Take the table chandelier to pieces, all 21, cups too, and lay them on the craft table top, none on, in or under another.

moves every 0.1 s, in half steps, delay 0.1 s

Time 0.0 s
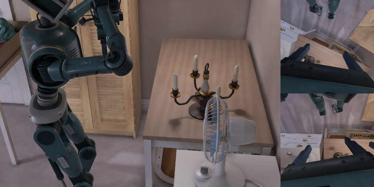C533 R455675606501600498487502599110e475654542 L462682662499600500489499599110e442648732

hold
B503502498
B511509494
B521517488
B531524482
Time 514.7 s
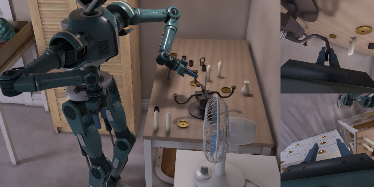C533 R453721538508600496520502598060e373670536 L569747672584554503492507599014e537684738

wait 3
L500484500490498494500
L501486502488498493500
L499488502484500494500
L500488500481500493500
L500488500481498493500
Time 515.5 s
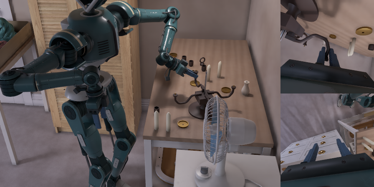C533 R453721539508600496520502598060e373670536 L569748673584554501492510599014e536685739

L499490498481498493500
L499490498481498493500
L499490496482500495500
L499488496484500494500
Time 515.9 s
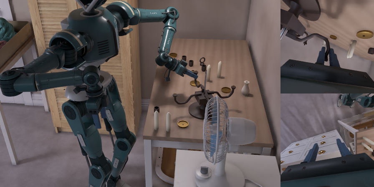C533 R453721539508600496520502598060e373670536 L569749673586552498491518598015e535686741

L497488497
L497490497491500496500
hold
hold
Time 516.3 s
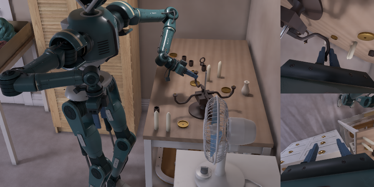C533 R453721539508600496520503598060e373670536 L569749673586550496492521597015e534686741

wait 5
L497494497
L497498497496500499500
L497502497498500499500
L497504497498500501500
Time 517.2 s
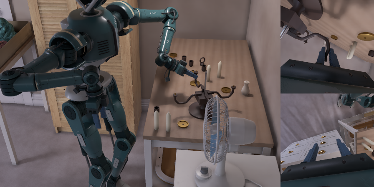C533 R453721539508600496520503598060e373670536 L569749674586550496492521597014e534686741

L498504494498502501500
L498504494498502501500
L498504494
hold
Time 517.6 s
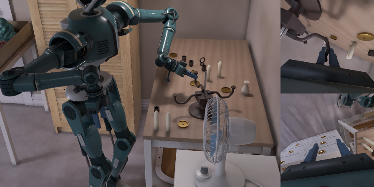C533 R453721539509600496520503598060e373669536 L569750674587550497492520598013e535687740

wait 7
L498502492
L498504494
L498506494494502500500
L498506494492502500500
L499508496490502501500
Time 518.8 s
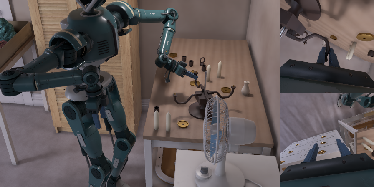C533 R453721539509600496520503598060e373670536 L569751674587549497492521598013e535687741

hold
L497506497492500500500
L496506495
hold
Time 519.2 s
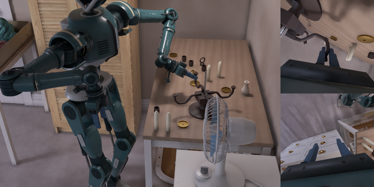C533 R453721539509600496520503598060e373670536 L569752674587549495492524597013e534688741

hold
L499502496496502501500
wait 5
L499502496496502499500
L499502496497502497500
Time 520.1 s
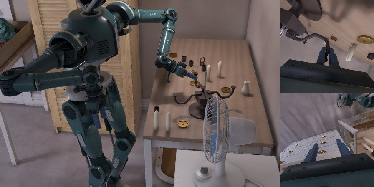C533 R453721539509600496520503598060e373670536 L569752674587549495492524597013e534688741

hold
L498500499497502497500
L498500499498502494500
hold
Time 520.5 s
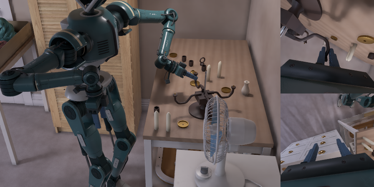C533 R453721539509600496520503598060e373670536 L569751674588546495493525597013e534688741

L498504499499500496500
L498502499499502496500
L498498499e503496497
L498496499
